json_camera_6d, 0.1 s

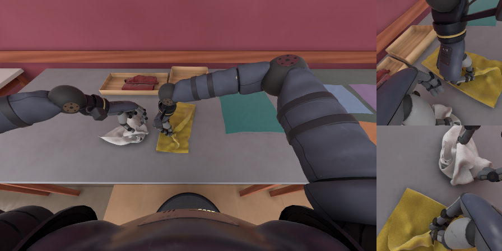R -87 35 585, 37 61 70, -91 6 42, 0, tips 14 40 125, 24 50 126, 6 51 126, -10 43 56, -22 42 51. L -204 -4 510, 18 66 73, -59 67 -46, 44, tips 15 -17 124, 23 -77 125, 7 -77 125, -10 -40 66, -21 -39 59. Base. Head 0 54. Camera 521, 0 -58 -81
{"right": {"position": [-0.087, 0.035, 0.585], "rotation": [-0.210, 0.792, -0.573, -0.905, 0.064, 0.420], "gripper": 0.000, "thumb": [0.014, 0.040, 0.125], "index": [0.024, 0.050, 0.126], "middle": [0.006, 0.051, 0.126], "ring": [-0.010, 0.043, 0.056], "little": [-0.022, 0.042, 0.051]}, "left": {"position": [-0.204, -0.004, 0.510], "rotation": [0.791, 0.350, -0.502, -0.586, 0.669, -0.457], "gripper": 0.044, "thumb": [0.015, -0.017, 0.124], "index": [0.023, -0.077, 0.125], "middle": [0.007, -0.077, 0.125], "ring": [-0.010, -0.040, 0.066], "little": [-0.021, -0.039, 0.059]}, "base": [0.000, 0.000, 0.000], "head": [-0.001, 0.950]}

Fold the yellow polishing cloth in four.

{"right": {"position": [-0.087, 0.034, 0.584], "rotation": [-0.210, 0.793, -0.572, -0.912, 0.053, 0.408], "gripper": 0.001, "thumb": [0.016, 0.054, 0.121], "index": [0.022, 0.045, 0.124], "middle": [0.006, 0.046, 0.123], "ring": [-0.010, 0.043, 0.056], "little": [-0.021, 0.042, 0.051]}, "left": {"position": [-0.204, -0.004, 0.510], "rotation": [0.791, 0.350, -0.502, -0.586, 0.669, -0.457], "gripper": 0.045, "thumb": [0.015, -0.017, 0.124], "index": [0.023, -0.077, 0.125], "middle": [0.007, -0.076, 0.125], "ring": [-0.010, -0.040, 0.066], "little": [-0.021, -0.039, 0.059]}, "base": [0.000, 0.000, 0.000], "head": [-0.001, 0.949]}
